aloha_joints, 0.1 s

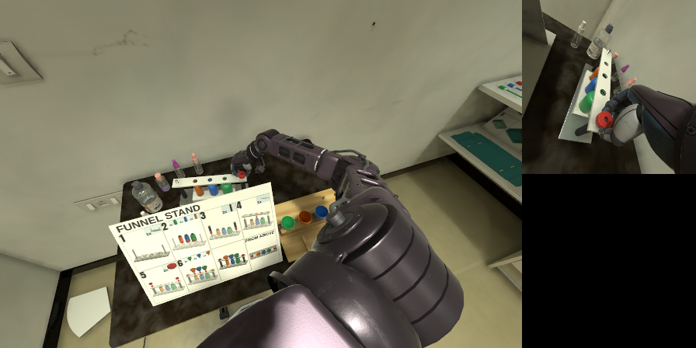R joints 23 52 -32 79 74 -49 -30, 501 -319 130, -1 -1 -100, 85 53 -1, 19, tips 10 24 103, 21 56 105, 4 54 104, -8 33 52, -17 33 48. Torso joints 779. Base. Head -42 52. Camera 106 -55 742, 45 -41 -79, -68 -74 0
[0.408, 0.916, -0.556, 1.384, 1.296, -0.850, -0.526, 0.23, 0.010, 0.024, 0.103, 0.021, 0.056, 0.105, 0.004, 0.054, 0.104, -0.008, 0.033, 0.052, -0.017, 0.033, 0.048, 0.779, 0.000, 0.000, 0.000, -0.741, 0.914]

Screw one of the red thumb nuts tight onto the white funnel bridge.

[0.272, 0.859, -0.427, 1.569, 0.783, -0.878, 0.179, 0.05, 0.014, 0.035, 0.100, 0.019, 0.048, 0.103, 0.004, 0.049, 0.102, -0.008, 0.034, 0.051, -0.017, 0.033, 0.046, 0.779, 0.000, 0.000, 0.000, -0.740, 0.914]
